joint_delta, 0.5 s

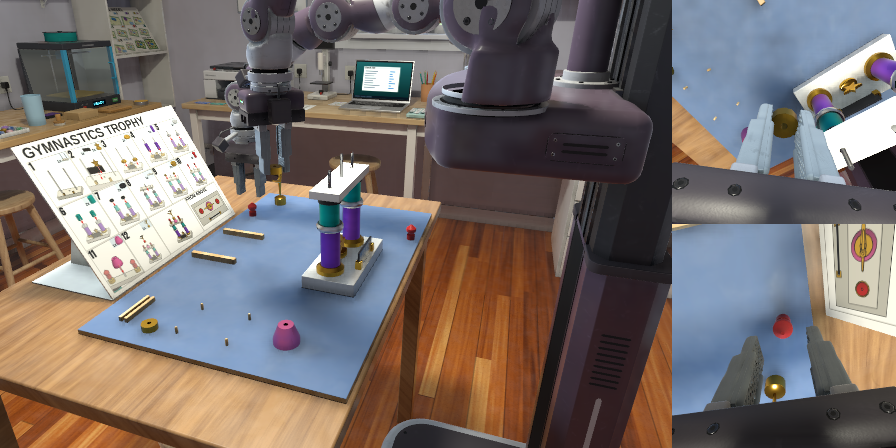R joints 0 90 -6 50 0 47 91, 601 -187 76, 0 0 -100, 100 -1 0, 42. L joints -18 23 30 104 -1 23 154, 399 82 234, 1 0 -100, -70 -71 -1, 23. Torso joints 806. Base. Camera 40 790 471, 30 -86 -40, -94 -33 0

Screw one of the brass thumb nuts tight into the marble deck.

R500500500500500499500500 L433397515605505489562477 B500500500
